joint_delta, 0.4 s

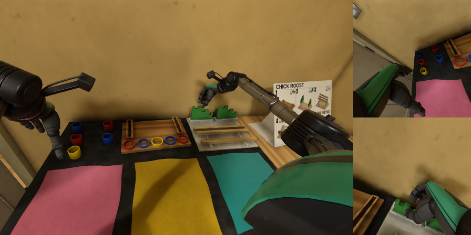R joints 55 71 -36 59 83 -51 12, 585 -612 923, 19 25 -95, 88 -48 5, 28, tips 15 26 124, 21 68 125, 4 68 126, -12 68 122, -27 71 109. L joints 61 2 -40 100 13 -110 43, 538 -14 1006, 0 0 -100, -100 0 0, 96, tips 15 12 123, 21 -106 124, 4 -106 125, -13 -107 122, -28 -104 102. Torso joints 230. Base. Head -38 28. Camera 135 -56 1299, 62 -54 -56, -61 -79 9

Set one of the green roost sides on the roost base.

R495499500499500507500499t500500500i500499500m500500500r500500500l500500500 B500500500
